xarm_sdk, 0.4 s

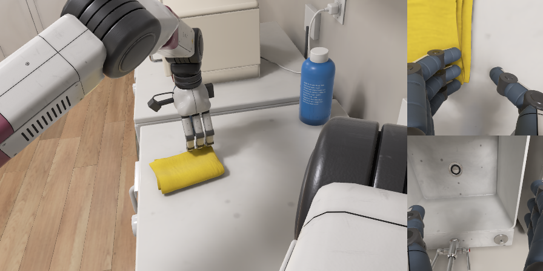R 507 23 547, 0 0 -100, 0 100 0, 126, tips 0 -75 145, 23 74 147, 0 74 147, -23 74 147. L 444 699 344, 0 0 -100, -17 98 0, 36, tips 0 28 145, 23 -26 147, 0 -26 147, -23 -26 147. Camera 430 -73 901, 3 81 -58, 99 -11 -9
right.set_servo_cartesian([507.2, 22.5, 547.1, 179.9, 0.1, -179.9])
right.set_gripper_position(850)
right.move_thumb(0.0, -75.3, 145.1)
right.move_index(23.0, 73.6, 146.7)
right.move_middle(0.0, 73.6, 146.7)
right.move_ring(-23.0, 73.6, 146.7)
left.set_servo_cartesian([443.5, 699.4, 344.0, 179.8, 0.0, -169.9])
left.set_gripper_position(242)
left.move_thumb(0.0, 27.9, 145.3)
left.move_index(23.0, -25.8, 146.7)
left.move_middle(0.0, -25.8, 146.7)
left.move_ring(-23.0, -25.7, 146.7)

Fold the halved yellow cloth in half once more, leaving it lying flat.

right.set_servo_cartesian([507.2, 22.5, 546.9, 179.9, 0.1, -179.9])
left.set_servo_cartesian([439.6, 697.5, 361.0, 179.8, 0.0, -169.9])
left.set_gripper_position(193)
left.move_thumb(0.0, 23.4, 145.2)
left.move_index(23.0, -22.2, 146.7)
left.move_middle(0.0, -22.2, 146.7)
left.move_ring(-23.0, -22.2, 146.7)
